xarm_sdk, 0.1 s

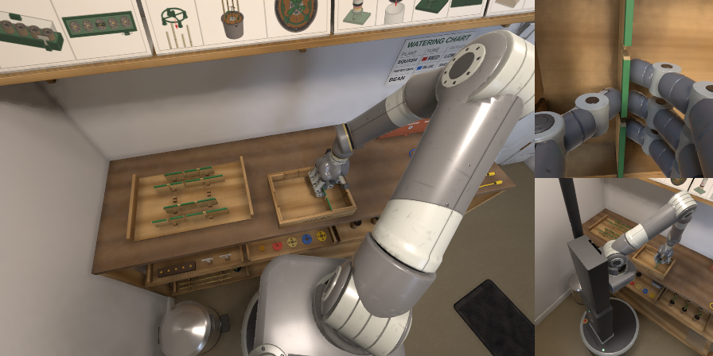R 503 -12 60, -6 10 -99, -29 95 11, 0, tips 0 -13 175, 30 10 178, 0 10 178, -30 10 178. Base. Head 5 58. Camera 9 163 885, 53 5 -85, 9 -100 0
arm.set_servo_cartesian([503.5, -11.7, 60.1, 173.5, -1.4, -162.9])
arm.set_gripper_position(0)
arm.move_thumb(0.0, -12.7, 175.3)
arm.move_index(30.3, 9.5, 178.0)
arm.move_middle(0.0, 9.7, 177.7)
arm.move_ring(-30.3, 9.8, 177.7)
base.move(0.0, 0.0, 0.0)
head.move(5.0, 58.0)

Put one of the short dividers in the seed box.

arm.set_servo_cartesian([503.6, -11.7, 57.0, 173.5, -1.4, -163.0])
arm.move_thumb(0.0, 5.5, 166.3)
arm.move_index(30.3, -3.2, 172.2)
arm.move_middle(0.0, -0.8, 173.8)
arm.move_ring(-30.3, -0.8, 173.7)
head.move(5.2, 58.0)
